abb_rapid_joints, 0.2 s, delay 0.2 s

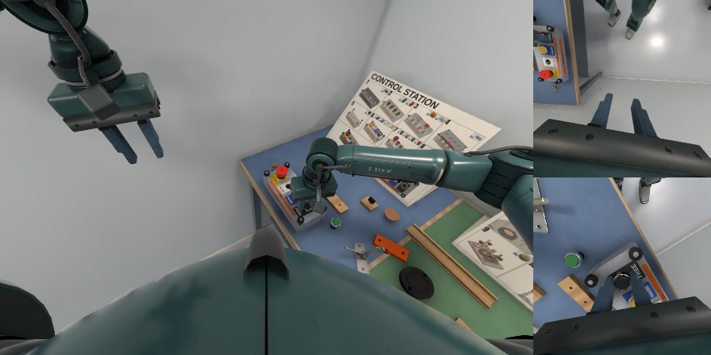R joints 70 35 -93 104 -109 80 -118, 414 -120 928, 0 0 -100, -15 99 0, 28. L joints -28 136 40 121 -54 73 -108, 362 216 1194, 0 0 -100, -34 94 0, 33. Torso joints 507. Base. Head 0 50. Camera 106 0 1431, 64 0 -77, 0 -100 0
T_ROB_R: MoveAbsJ [70.4,35.5,-92.7,104.0,-109.1,80.2,-118.0], vmax, fine, tool0;
T_ROB_R: g_MoveTo 28.4;
T_ROB_L: MoveAbsJ [-28.2,136.0,40.3,120.9,-53.8,73.1,-107.7], vmax, fine, tool0;
T_ROB_L: g_MoveTo 33.5;
Set_torso [507.3];
Set_base [0.0,0.0,0.0];
Set_head [0.0,50.1];

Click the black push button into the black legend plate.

T_ROB_R: MoveAbsJ [70.5,35.3,-92.9,104.3,-109.3,80.6,-117.5], vmax, fine, tool0;
T_ROB_R: g_MoveTo 46.4;
T_ROB_L: MoveAbsJ [-28.2,136.0,40.3,121.0,-53.8,73.1,-107.6], vmax, fine, tool0;
Set_head [-0.1,50.0];
